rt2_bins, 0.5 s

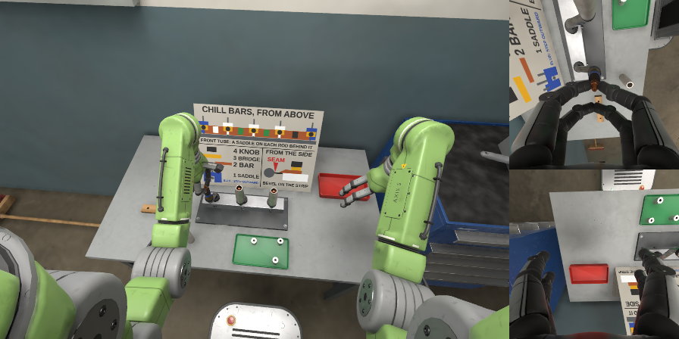R 439 -291 1042, 0 0 -100, 0 100 0, 126, tips 18 -74 147, 18 74 147, -18 74 147, -18 -74 147. L 479 216 982, 0 1 -100, -99 14 0, 7, tips 18 11 145, 18 -11 145, -18 -4 142, -18 5 142. Base. Head 5 55. Camera 106 7 1634, 57 5 -82, 9 -100 0

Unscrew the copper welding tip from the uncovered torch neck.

0 128 128 128 128 128 128 0 128 128 128 128 128 128 128 128 128 128 128 128 129 129 128 128 129 129 255 128 128 128 128 128 128 128 128 128 128 128 128 128 128 128 128 128
